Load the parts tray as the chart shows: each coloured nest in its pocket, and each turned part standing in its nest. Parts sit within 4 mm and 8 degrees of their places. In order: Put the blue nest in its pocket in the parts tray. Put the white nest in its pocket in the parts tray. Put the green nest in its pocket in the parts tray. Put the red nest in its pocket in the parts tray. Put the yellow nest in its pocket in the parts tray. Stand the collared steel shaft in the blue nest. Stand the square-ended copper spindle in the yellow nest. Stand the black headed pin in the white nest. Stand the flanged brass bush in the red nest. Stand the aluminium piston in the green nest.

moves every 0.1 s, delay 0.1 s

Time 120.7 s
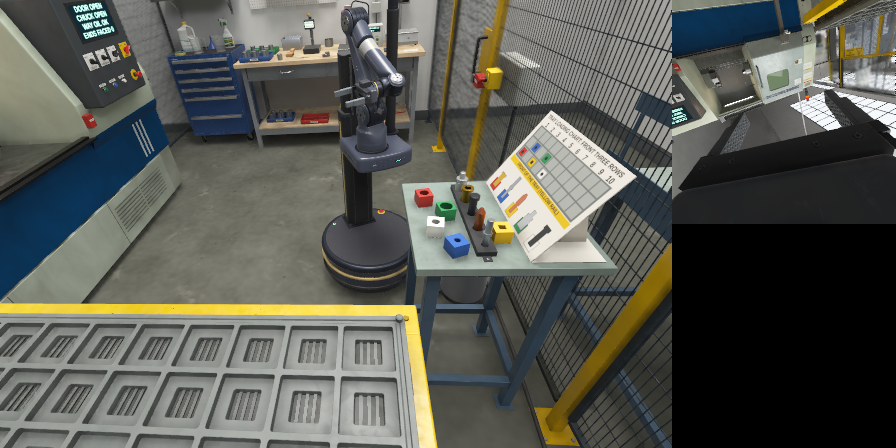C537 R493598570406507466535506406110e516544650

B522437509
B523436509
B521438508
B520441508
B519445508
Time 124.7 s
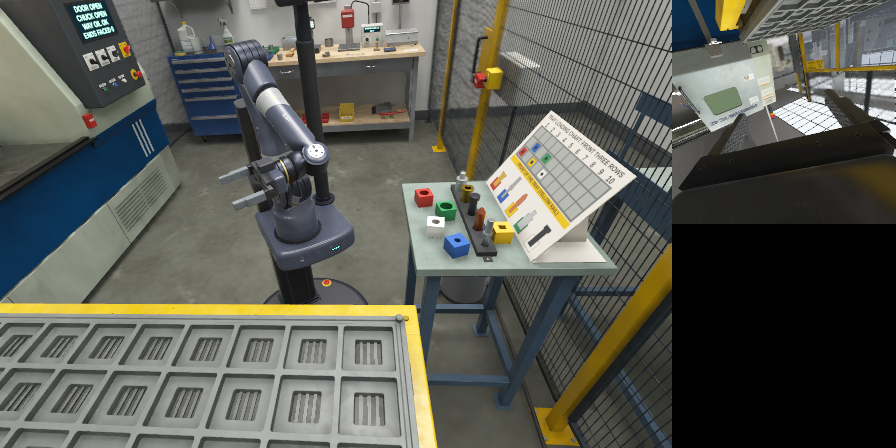C537 R427598415412507452548506413110e436544495

R517506472502501495460
R524508464503501493468
R531510461503501491500
R537511462503501490500
R542512467503500490500
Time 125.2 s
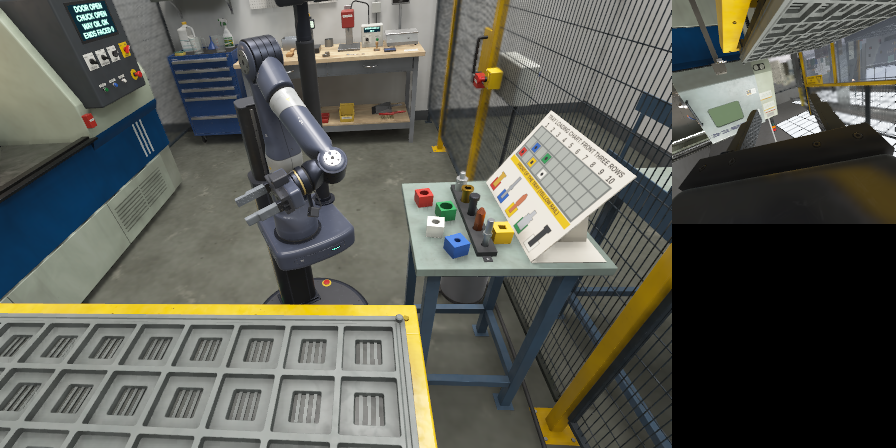C537 R441602398413521455547504412066e449540479

R545513472504500491500
R547513479504501491500
R547513486503501490500
R539512494504501487500
R531511499506501483500
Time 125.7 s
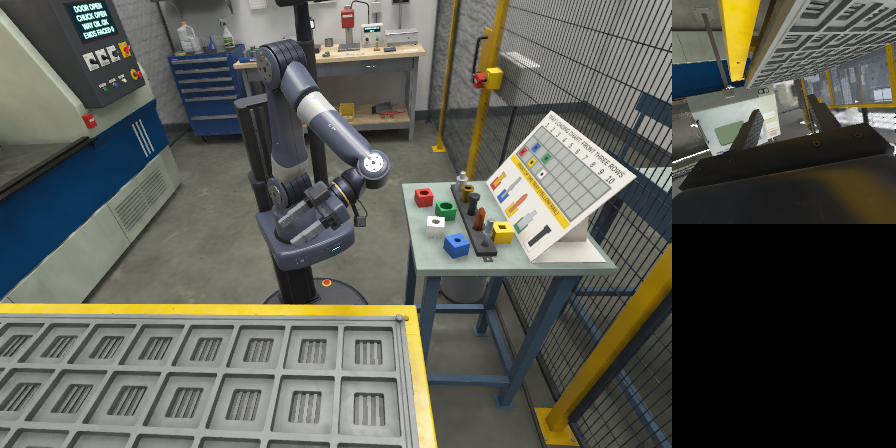C537 R468609386419542459545502411066e466542461

R529510502506502482500
R530509504506502482500
R534510506506502482500
R536511508506502482500
R539512511507502482500
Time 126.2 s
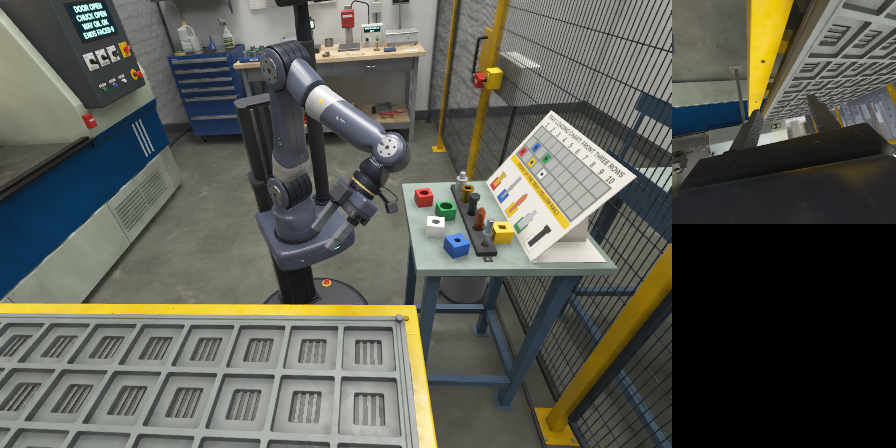C537 R484614389435569468543498410066e467542460

R542511514507502482500
R545512517506502482500
R547512520506502482500
R549512522507503482500
R549512522507503482500
